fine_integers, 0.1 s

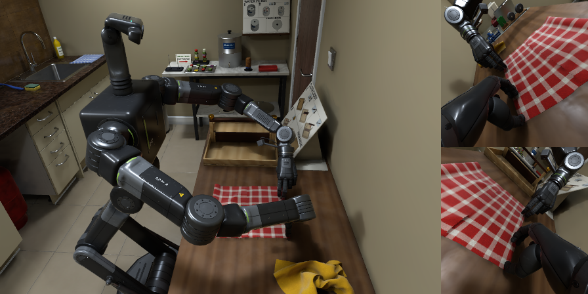R 541 -113 17, 0 3 -100, -4 100 3, 46, tips 15 16 124, 23 77 125, 6 77 125, -10 40 66, -21 39 60. L 535 85 18, 0 -4 -100, 0 100 -4, 46, tips 15 -16 124, 24 -77 125, 6 -78 125, -10 -40 66, -21 -39 59. Base. Camera 423 -876 833, -11 84 -54, 99 11 -4
54080,-11346,1701,-637,31371,478,4593,1515,1647,12418,2345,7733,12522,634,7746,12525,-961,4025,6639,-2119,3918,5952,53486,8451,1761,74,-31410,576,4616,1531,-1623,12439,2380,-7709,12533,633,-7769,12537,-978,-4028,6584,-2132,-3931,5945,0,0,0

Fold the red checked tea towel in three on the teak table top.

54130,-11274,1479,-632,31372,479,4620,1490,1635,12409,2346,7698,12500,632,7733,12546,-965,4025,6650,-2128,3929,5879,53451,8468,1492,79,-31412,573,4606,1548,-1616,12437,2416,-7728,12532,636,-7726,12539,-981,-4027,6588,-2138,-3952,5869,-1,-1,1
